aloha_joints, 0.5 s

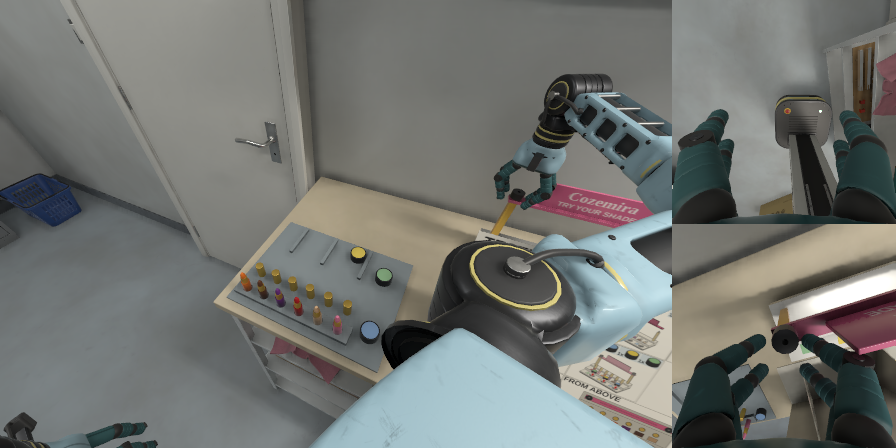R joints 85 131 -81 83 -88 96 -46, 92 -706 220, 0 0 -100, -100 4 0, 36, tips 19 -26 131, 19 26 131, -19 26 131, -19 -26 131. L joints 49 47 -67 119 -117 96 -24, 383 149 62, 0 0 -100, 0 -100 0, 112, tips 19 66 131, 19 -66 131, -19 -66 131, -19 66 131. Torso joints 754. Base. Head -50 45. Camera 103 -65 607, 45 -55 -70, -77 -64 0
[0.859, 0.813, -1.167, 2.083, -2.049, 1.670, -0.424, 1.00, 0.019, 0.066, 0.131, 0.019, -0.066, 0.131, -0.019, -0.066, 0.131, -0.019, 0.066, 0.131, 1.485, 2.292, -1.415, 1.444, -1.527, 1.667, -0.799, 0.32, 0.019, -0.026, 0.131, 0.019, 0.026, 0.131, -0.019, 0.026, 0.131, -0.019, -0.026, 0.131, 0.754, 0.000, 0.000, 0.000, -0.880, 0.778]

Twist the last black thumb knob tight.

[0.859, 0.813, -1.167, 2.083, -2.049, 1.670, -0.424, 1.00, 0.019, 0.066, 0.131, 0.019, -0.066, 0.131, -0.019, -0.066, 0.131, -0.019, 0.066, 0.131, 1.476, 2.283, -1.413, 1.437, -1.522, 1.665, -0.630, 0.07, 0.019, -0.015, 0.130, 0.019, 0.015, 0.130, -0.019, 0.014, 0.130, -0.019, -0.014, 0.130, 0.754, 0.000, 0.000, 0.000, -0.880, 0.778]
